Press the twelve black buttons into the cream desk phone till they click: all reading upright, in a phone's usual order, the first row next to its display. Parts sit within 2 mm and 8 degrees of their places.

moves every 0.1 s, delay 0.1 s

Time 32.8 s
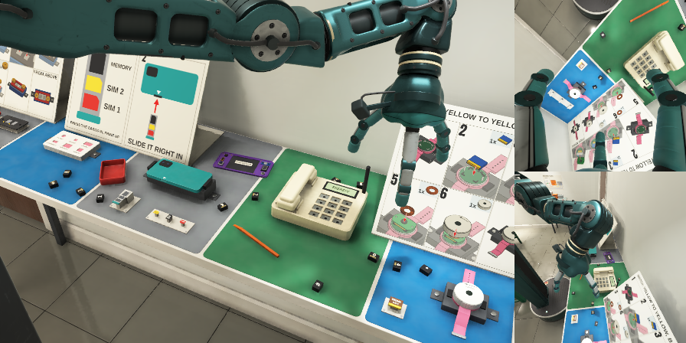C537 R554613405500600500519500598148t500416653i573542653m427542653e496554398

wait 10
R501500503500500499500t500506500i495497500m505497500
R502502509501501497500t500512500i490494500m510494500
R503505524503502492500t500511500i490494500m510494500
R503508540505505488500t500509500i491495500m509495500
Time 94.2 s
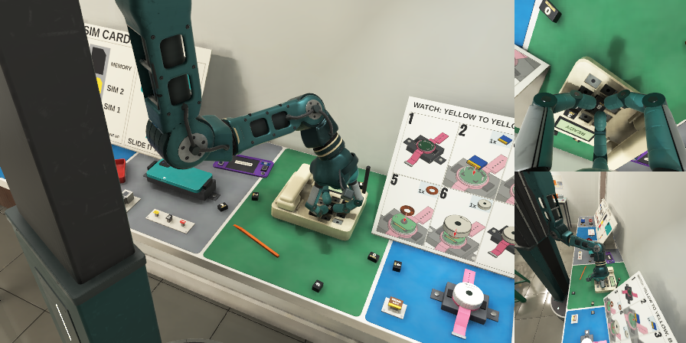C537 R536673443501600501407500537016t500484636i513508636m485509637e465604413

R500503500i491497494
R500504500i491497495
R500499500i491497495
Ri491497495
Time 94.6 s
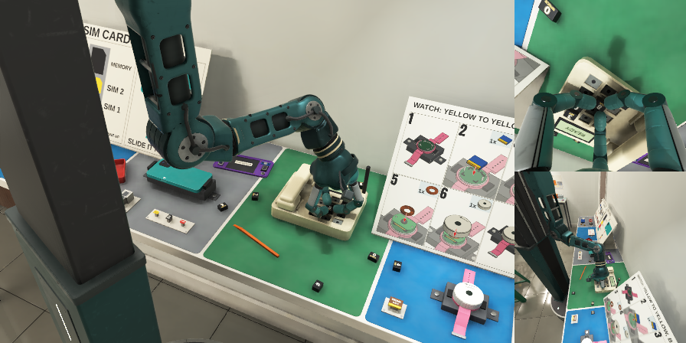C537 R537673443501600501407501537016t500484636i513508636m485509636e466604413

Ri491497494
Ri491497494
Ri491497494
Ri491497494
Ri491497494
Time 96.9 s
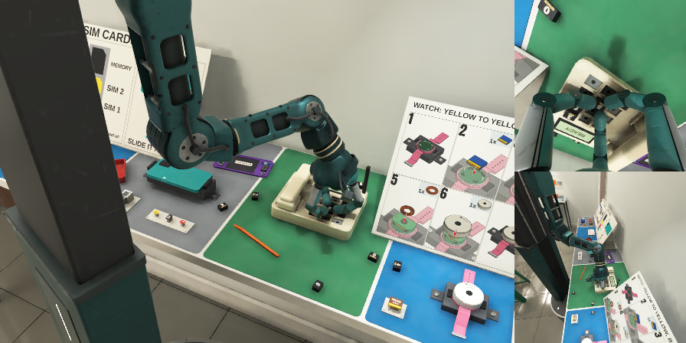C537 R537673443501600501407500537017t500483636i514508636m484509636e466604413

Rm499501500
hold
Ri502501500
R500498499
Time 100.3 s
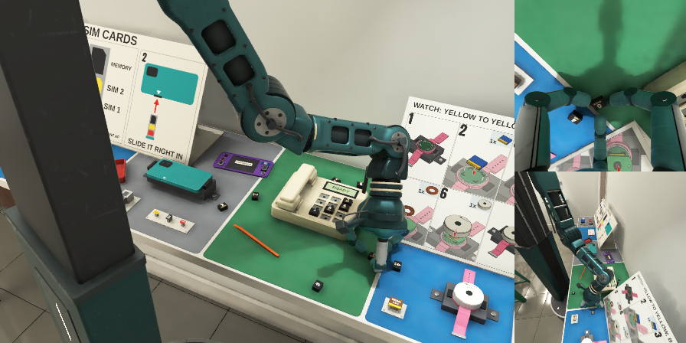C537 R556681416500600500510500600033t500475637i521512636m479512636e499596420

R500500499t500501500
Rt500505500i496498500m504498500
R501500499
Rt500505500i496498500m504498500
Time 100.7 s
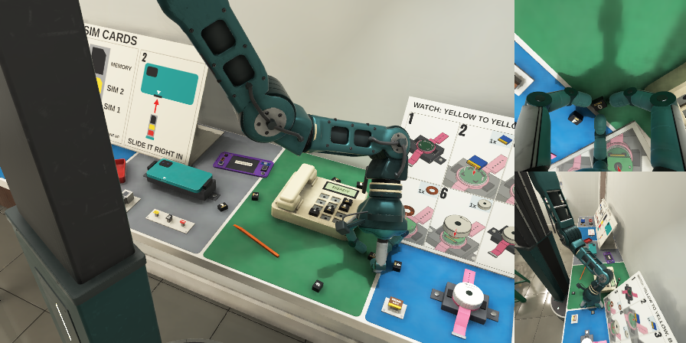C537 R556681416500600500510500600029t500478637i520511636m480512636e499596420

Rt500504500i496498500m504498500
Rt500503500i496498500m504498500
Rt500504500i496498500m504498500
Rt500504500i496498500m504497500
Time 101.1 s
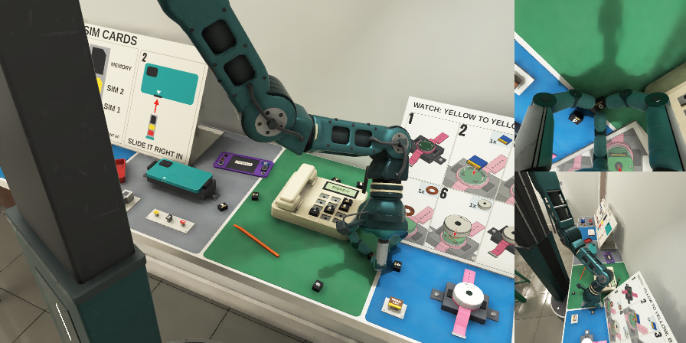C537 R556681416500600500510500600018t500483637i515509636m485509636e500596420

Rt500504499i496498500m504498500
Rt500501498i498499498m502499498
Rt500503496i495497496m505497495
Rt500505495i492496494m508495493
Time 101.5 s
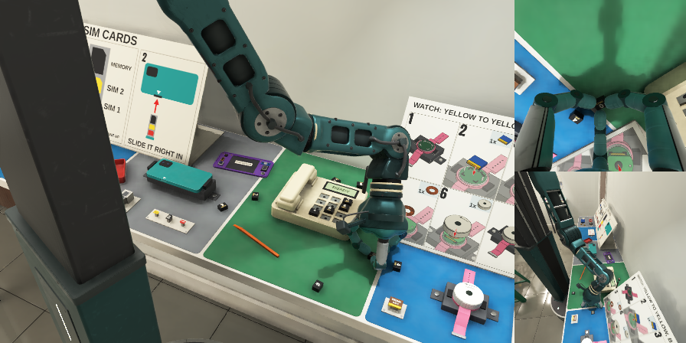C537 R556681416500600500510500600016t500484637i514508637m485508637e499596420

R500497500
R498491501
R493479506500499500500
R487470512500498500500
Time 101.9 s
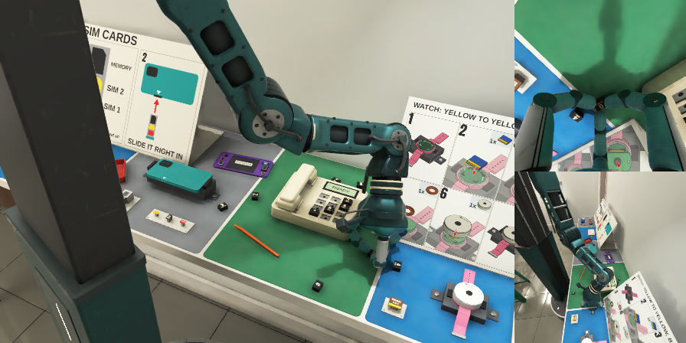C537 R556678416500600500510500600016t500484636i514508636m485508636e498596419

R478469523500496500500
R470475532500493501500
R465486537500492501500
R464497537500493501500
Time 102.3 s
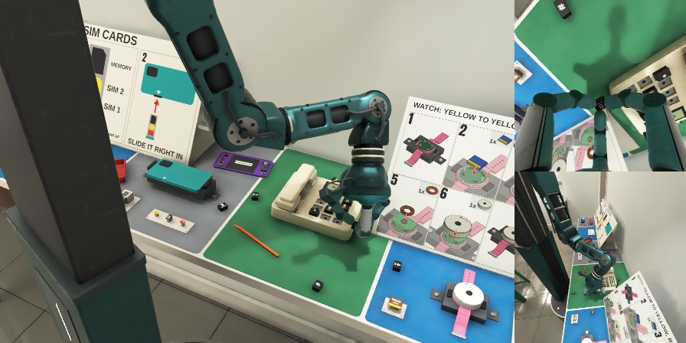C537 R546667426500600500503500600016t500484636i514508636m485508636e487601420

R470504531500494500500
R478507522501496500500
R488507512501498501500
R495505504
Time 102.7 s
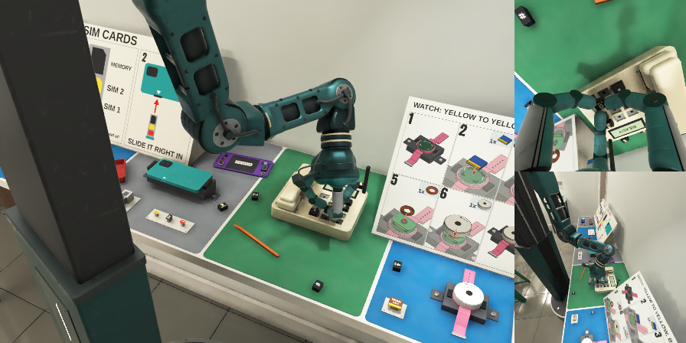C537 R535668438500600500495500600016t500484636i514508636m485508636e479602421

hold
R500501500500499500500
hold
hold
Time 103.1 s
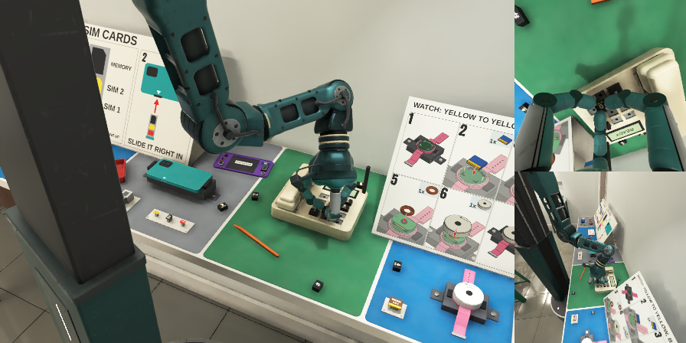C537 R535669438500600500494500600016t500484636i514508636m485508636e478602421

hold
R499502500501501500500
R498504499503501500500
R498505499504501500500
R498504499504501499500
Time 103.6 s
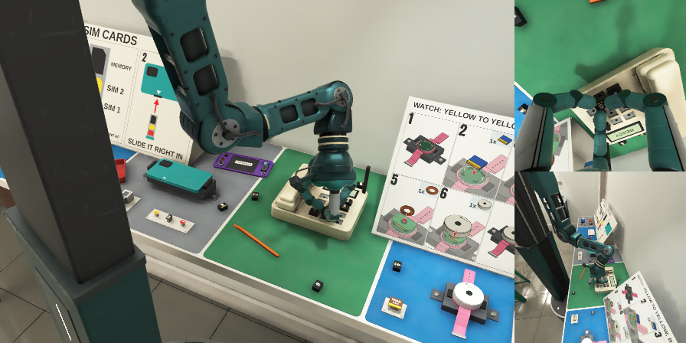C537 R534670438500600502495498600016t500484636i514508636m485508636e478603420

R499504499
R500504500
R500503500
R500502500
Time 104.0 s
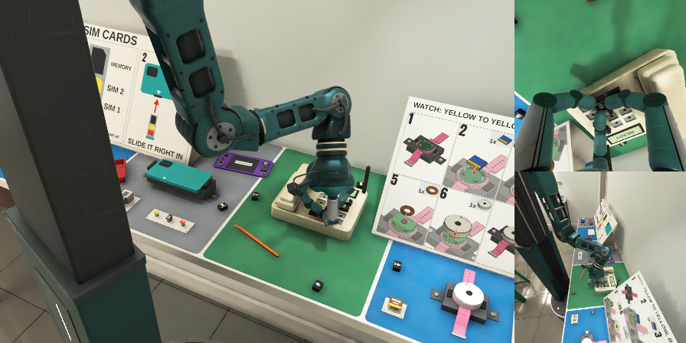C537 R534672438501600505496495600016t500484636i514508636m485508636e477603419

R500502500
R500503500
R500503500
R500499500
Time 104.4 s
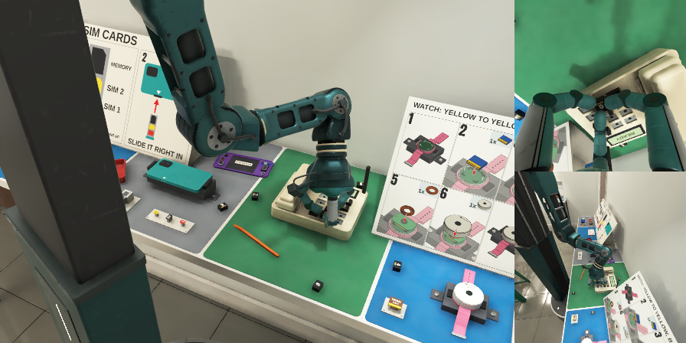C537 R534673438501600505496495600016t500484636i514508636m485508637e477603419

hold
R500500500
hold
hold
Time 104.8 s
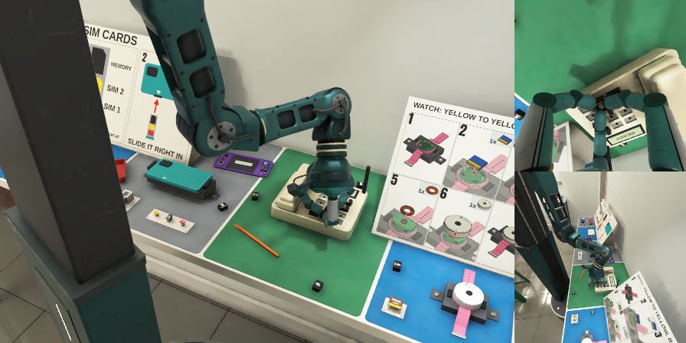C537 R534672438501600505496495600016t500484636i514508636m485508637e477603419

hold
hold
R501500500
R502501500
hold
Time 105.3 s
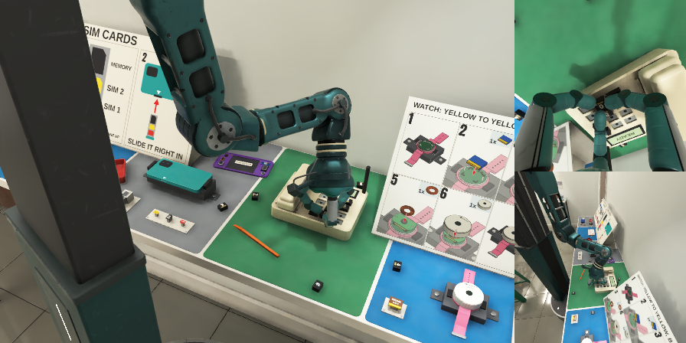C537 R534672438501600505496495600016t500484636i514508636m485508637e477603419

R501501500
hold
hold
R500500500t500503499i496497498m505497497
Rt500501500i499500500m501500500
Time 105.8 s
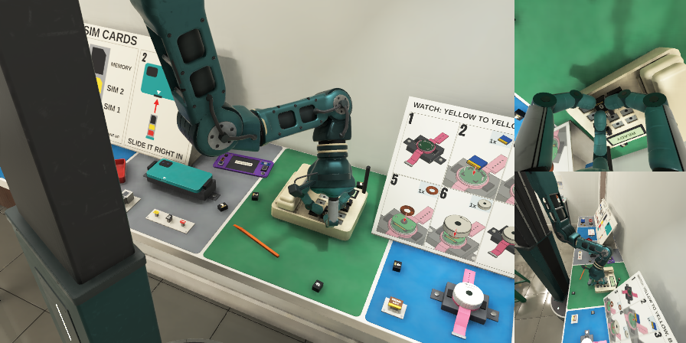C537 R534673438501600505496495600016t500484636i514508636m485508637e477603419

Rt500499500i501500500m499500500
Rt500498500i502501500m498501500
Rt500497500i503502500m497502500
Rt500497500
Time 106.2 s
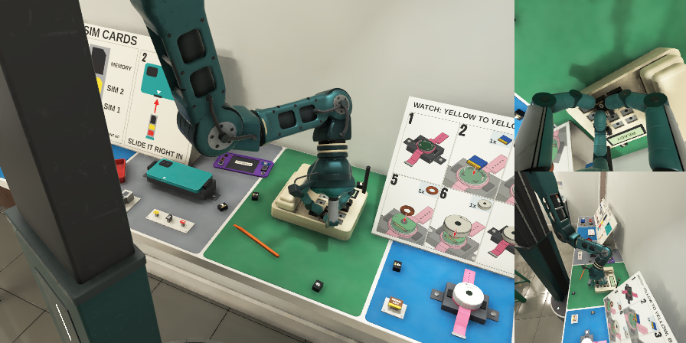C537 R534673438501600505496495600018t500482637i515509636m485509636e477603419

Rm497502500
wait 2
R500499500m501500500
R500497500
R500496500
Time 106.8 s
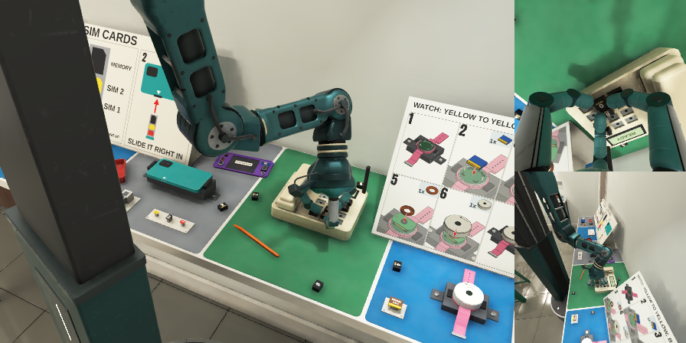C537 R534672438501600505496495600024t500480636i517510636m481511636e477603419

R500496500
hold
R500499500
hold
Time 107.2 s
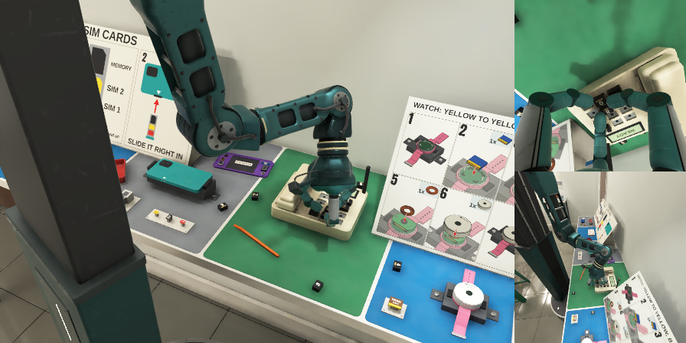C537 R534671438501600505496495600023t500480637i517510636m482510636e477603419

hold
Rt500505500i496498500m504498500
R500500500498500501500
R500500501497500501500t500505500i496498500m504497500
R500499501496500500500t500504500i496498500m504497500
R500501501497500500500t500504500i496498500m504497500
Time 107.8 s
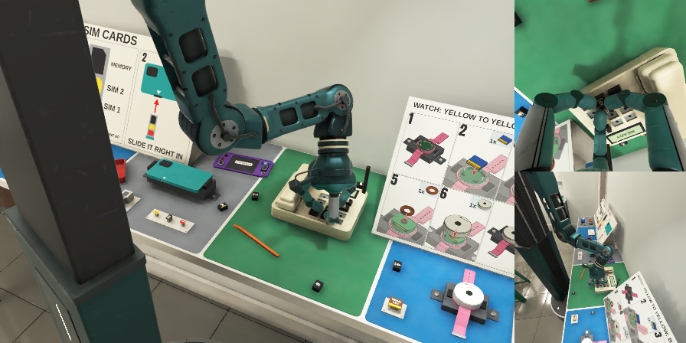C537 R534671438500600502496498600014t500485636i513508636m486508637e478603420

R500503500t500500499i499500500m501499500
R499504500t500502499i497498498m504498498
R499504500t500499500i499500500m501500500
R500504500t500503499i497498498m503498498
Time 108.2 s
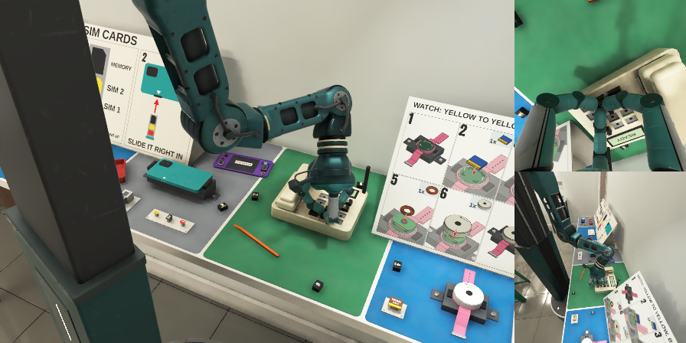C537 R534672438500600500496500600008t500488636i511506636m490506636e478602421

R500504500t500504498i495497497m505497497
R500504500t500505497i493496495m507496495
R499505500t500504498
R499506500i495497497m505497497
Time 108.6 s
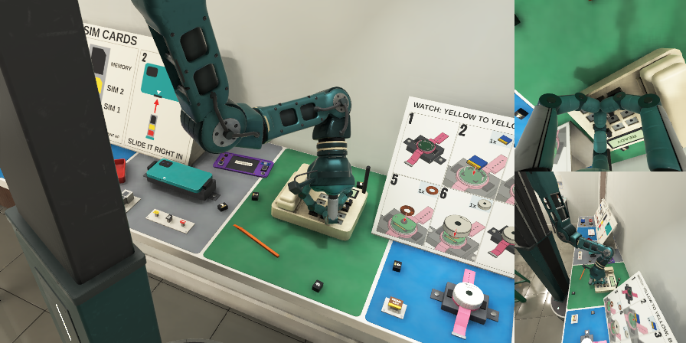C537 R534673438500600500496500600001t500491634i508504634m493504634e479602421

R499507500
R499507500
R500500500
hold
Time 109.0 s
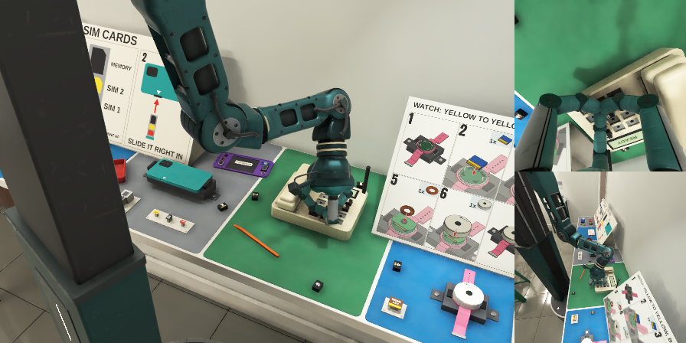C537 R534673438501600500496500600000t500492633i507504633m493504633e479602421

R500501500t500503499
Ri496497498
hold
Rm505497497
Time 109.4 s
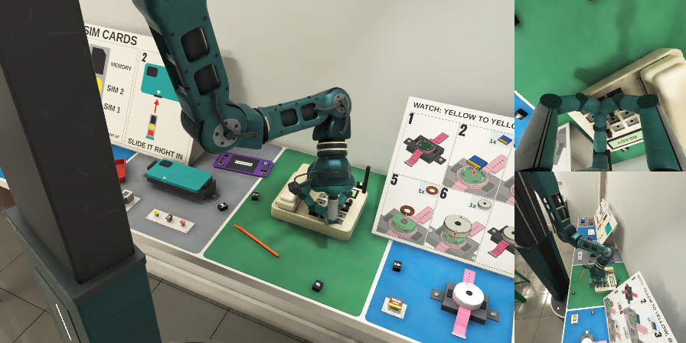C537 R534673438500600500496500600000t500492634i507504633m493504634e479602421

R499501500t500502499i497498498m504498498
Rt500497501i502501500m498501500
Rt500490503i508505503m492505502
Rt500488503i511506503m489506503
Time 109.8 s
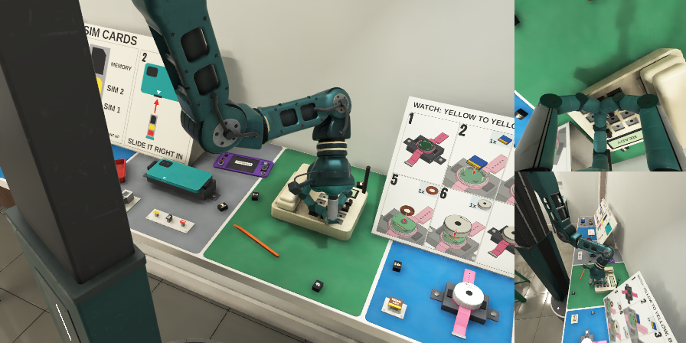C537 R534673438500600500496500600000t500492634i507504633m493504634e478602421

Rt500488503m489506503
Rt500490502i508505502m491505502
Rt500495501i506504502m493504502
Rt500500501i506503503m493504503
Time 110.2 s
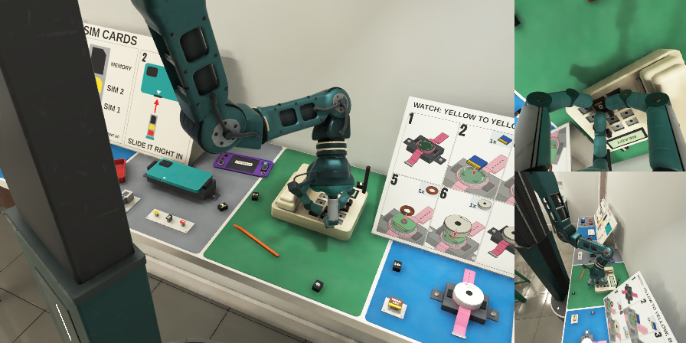C537 R534673438500600500496500600023t500478637i516509635m484509635e478602421

R500501500t500502500i505503503
R499499500
R498497496499502500500i504502503m496502503
R497493488499505500500t500501500
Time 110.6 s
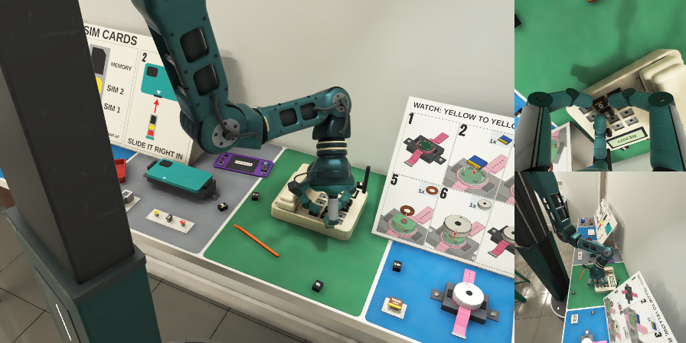C537 R534672438500600500496500600029t500479637i520511636m479512637e478602421

R496492477500510500500t500496500i504502501m497502501
R493495464500516501500t500496500i501501499m500500499
R490498452500521500500
R488499443500525500500i499499499
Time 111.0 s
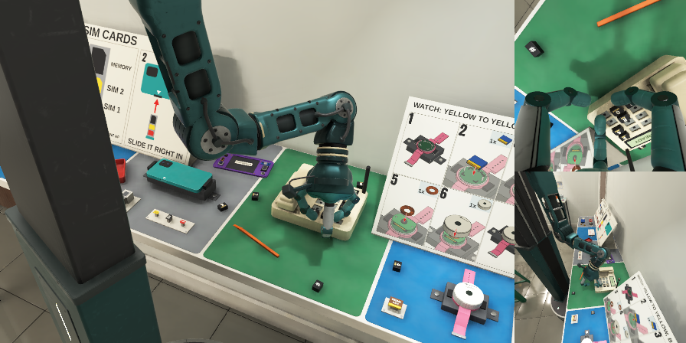C537 R531670426499600500514500599035t500476637i523513637m477513638e475603417

R488501442500526500500m501499499
R489503447499525500500
R491508459499520500500
R494514472499513500500
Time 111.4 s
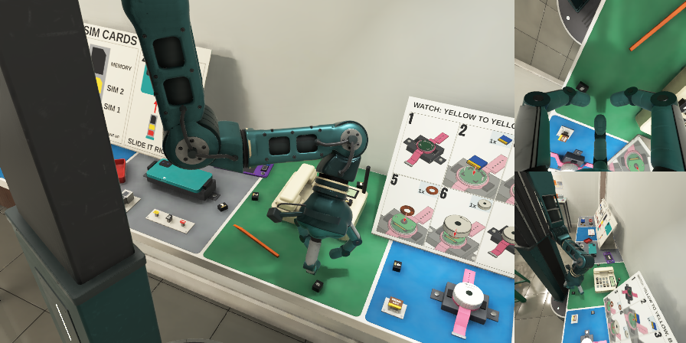C537 R527670406500600501544499590034t500475637i522513637m478513637e470604412

R497516484499508500500
R499511492
R500506497499501500500
hold
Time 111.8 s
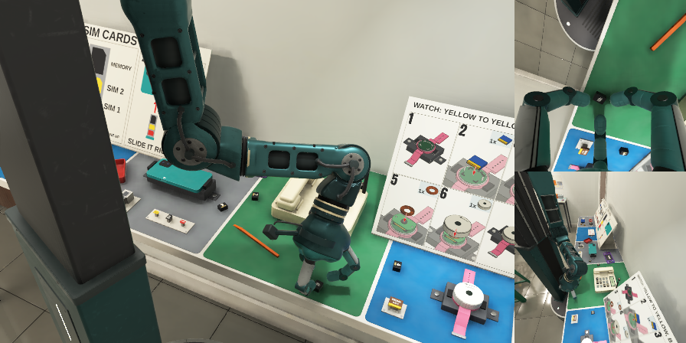C537 R525676397500600501556499583034t500475637i522512637m478513636e470604411

hold
hold
R501501500
R502503501
R502505501
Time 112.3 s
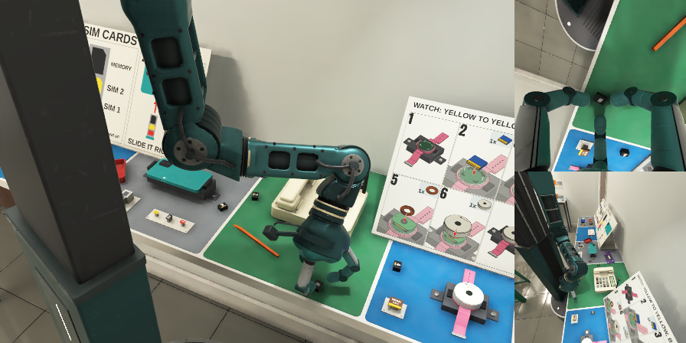C537 R525677397500600500556500583034t500475637i522512637m478513636e471604412

R501506501
R501506500
R501505500
R500505500
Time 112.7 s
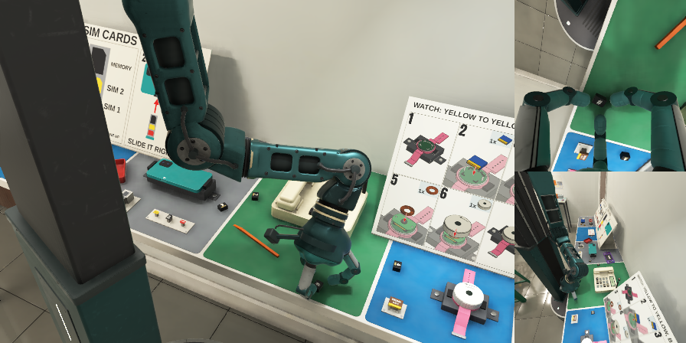C537 R526679398500600500556500583034t500475637i522512637m478513636e472604412

R500505500
R500504499
hold
hold
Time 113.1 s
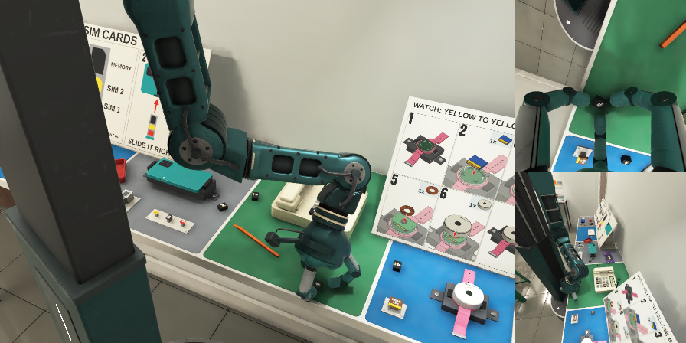C537 R526681397500600500556500583034t500475637i522512637m478513636e473604412

hold
Rt500505500i495497500m504498500
hold
Rm504498500
Rt500503500i495497500m504497500
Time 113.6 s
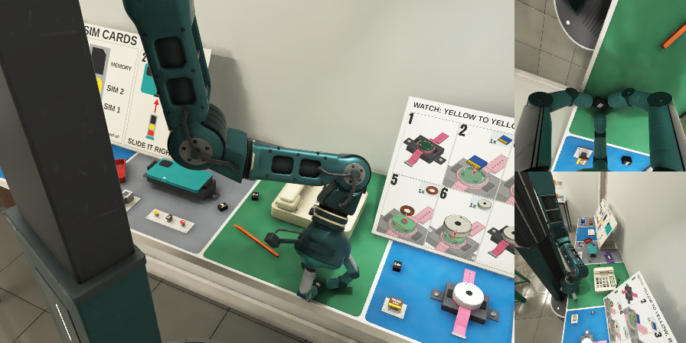C537 R526681397500600500556500583026t500479637i518510637m481511636e473604412

Rt500503500i495497500m504497500
Rt500504500i495497500m504497500
Rt500504500i495497500m504497500
Rt500504500i499500499m501500500
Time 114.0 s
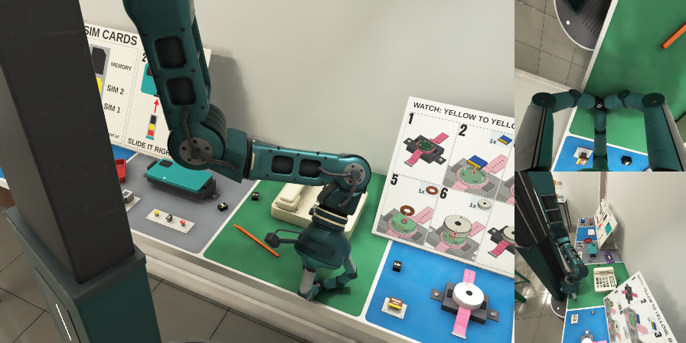C537 R526681397500600500556500583017t500483637i513508637m485509637e473604412

R499500501t500501499i496498497m503498498
Rt500503496i493496494m506496495
Rt500503496i492495494m508495494
hold
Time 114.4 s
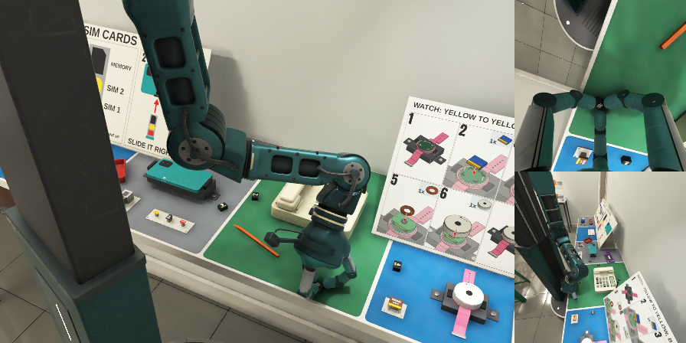C537 R526681398500600500556500583016t500484636i513508637m485509637e472604412

Rt500503498
hold
Rm509495494
Rm509495493
Ri491495493
R500499500m510495493
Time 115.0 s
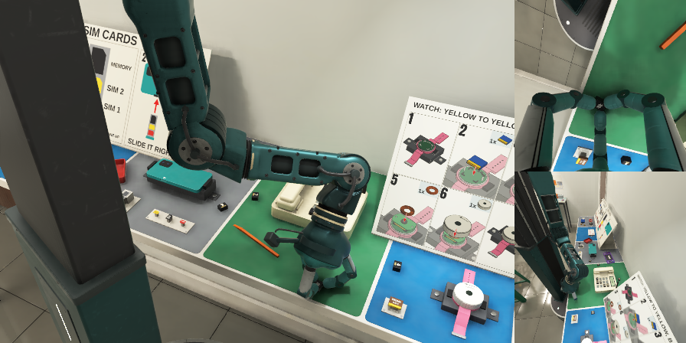C537 R526681398500600500556500583016t500484635i513508637m485509637e473604412

R500495500
R501488502500497500500
R502478506500493500500
R503474512500486500500
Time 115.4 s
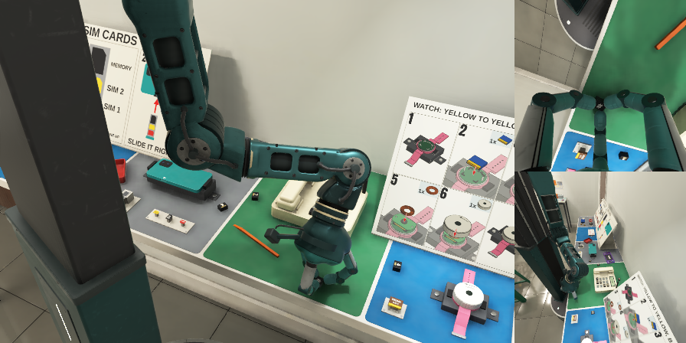C537 R526677398500600500554500584016t500484635i513508637m485509637e472604412

R506477518500476500500
R508485524500467500500
R510494528500462500500
R512499531500459500500
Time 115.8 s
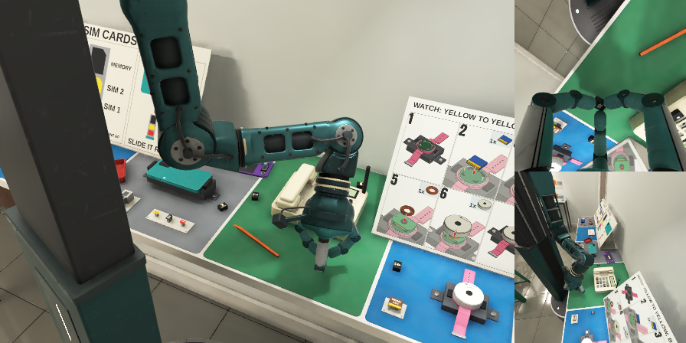C537 R529669406500600500520500598016t500484635i513508637m485509637e468604412

R513500531500457500500
R514500532501456500500
R513500532501457500500t500503499i490496493m510495493
R512499532501458500500i490496493m510495492
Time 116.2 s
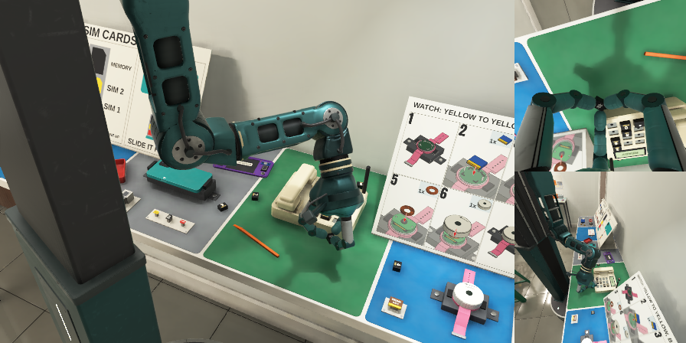C537 R534669419499600499458500591016t500484635i513508637m485509637e466604412

R511500531501459499500i490496493m510495492
R510500528501463499500i490496493m510495492
R508500522501470499500i490496493m510495493
R506500515501479500500i490496493m510495493
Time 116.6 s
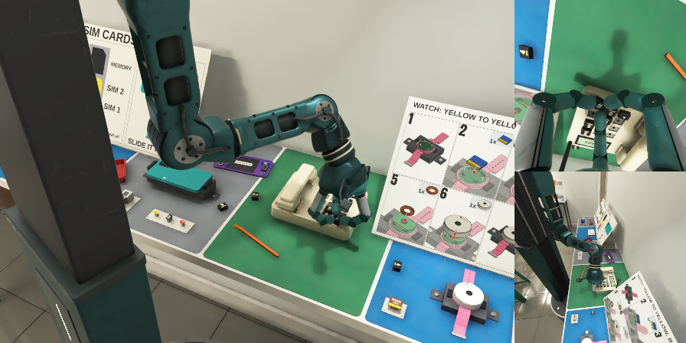C537 R539669432500600499416500555016t500484636i513508637m485509637e465604412

R503500509501488500500i490496493m510495493
R501500504501495500500i490496493m510495493
R500500501i490496493m510495493
R500500500i490496493m510495493
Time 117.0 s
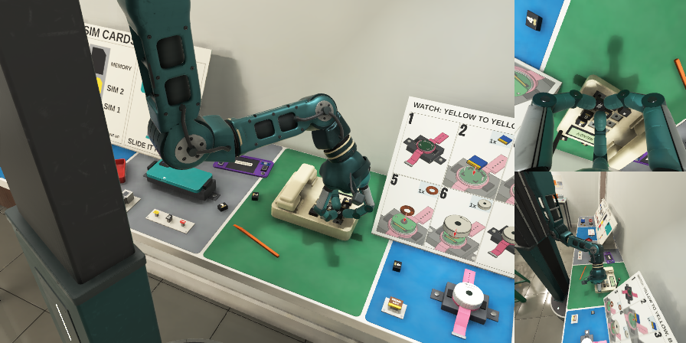C537 R540669435500600500409500541016t500484636i513508637m485509637e466604412

Ri490496493m511495493
Ri490496493m511495493
R500501500i490496493m511495493
R500503500i490496493m511495493
R500504499i490497493m511495492
R500504499i490497493m511495492
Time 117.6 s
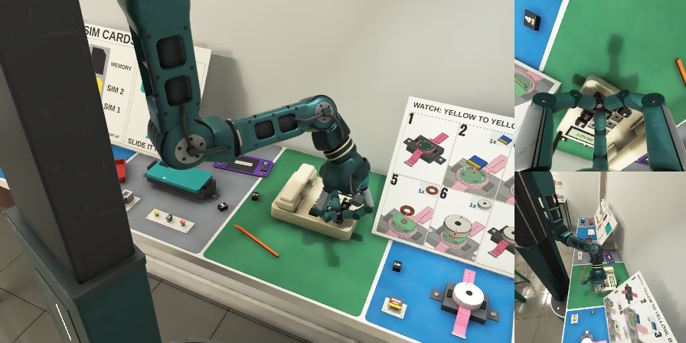C537 R540670435500600500409500541016t500484636i513508637m485509637e466604412

R500504500i490497493m511495492
R500504500t500502499i490497493m511496492
R500503500i490497493m511496492
R500503500i490497493m511496492
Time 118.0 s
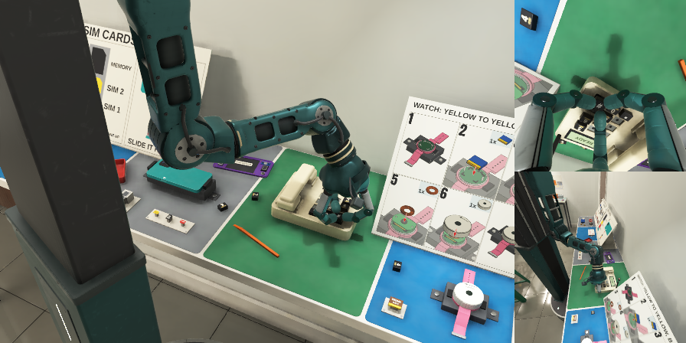C537 R540672435500600500409500541016t500484636i513508637m485509637e466604413

R500503500i490497493m511496492
Ri490497493m511496492
R500502500i490497493m511496492
R500503500i490497493m511496492
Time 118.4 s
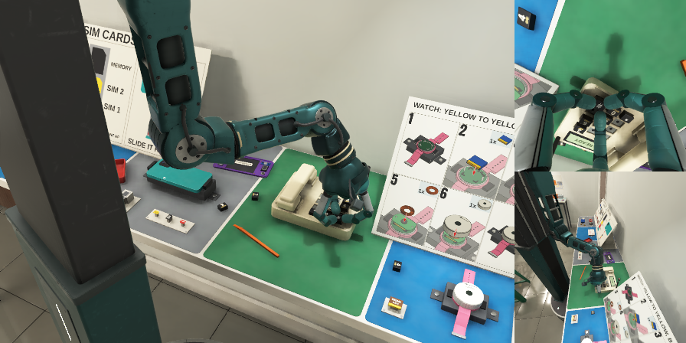C537 R540672435500600500409500541016t500484636i513508637m485509636e466604413

R500503500i490497493m511496492
R500500500i490497493m511496492
Ri490497493m511496492
Ri490497493m511496492
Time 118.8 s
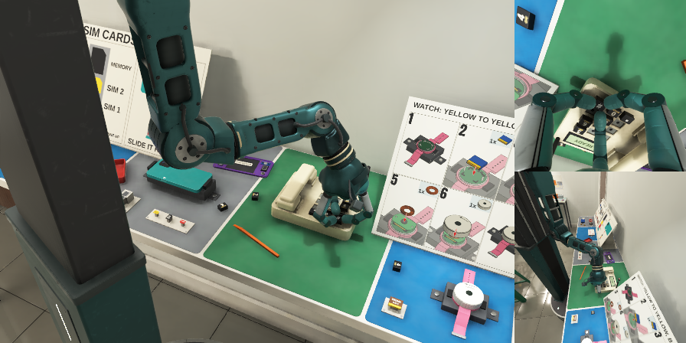C537 R540673435500600500409500541016t500484636i513508637m485509636e466604413

Ri489497493m511496492
Ri489497494m511496493
Ri489497493m511496492
Ri489497493m511496492
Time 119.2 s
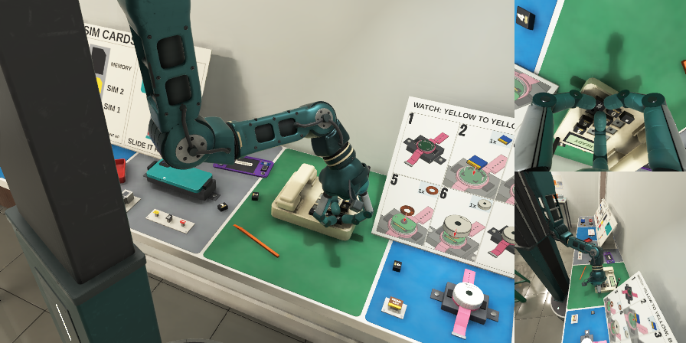C537 R540673435500600500409500541016t500484636i513508637m485509636e466604413

R500501500i489497493m511496492
R500502500i489497493m511496492
R500503500i489497493m511496492
R500505500i489497494m511496493
